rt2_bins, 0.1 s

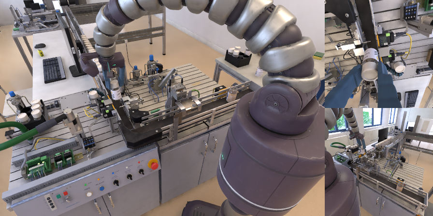R 722 -194 1066, 23 -21 -95, 71 71 1, 42. Camera 219 498 1604, 24 -73 -64, -95 -31 -1

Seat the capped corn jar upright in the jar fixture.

0 128 128 127 128 128 128 183
